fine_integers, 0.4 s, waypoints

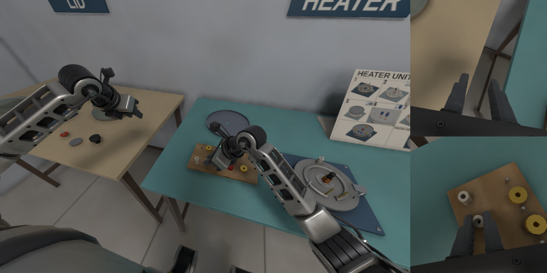R 414 100 835, 11 57 -82, 98 -19 0, 14. L 452 402 955, 57 9 -82, 16 -99 0, 30. Base. Head 17 44. Camera 119 24 1255, 69 21 -70, 29 -96 0
41433,10047,83540,-20598,-17062,-6603,1417,45163,40210,95506,-29412,-2371,-9252,3033,0,0,0,2927,7699

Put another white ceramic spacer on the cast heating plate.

41379,9029,86628,-20527,-17138,-6574,980,45165,40214,95533,-29470,-2234,-9204,3033,6,5,7,2814,7691
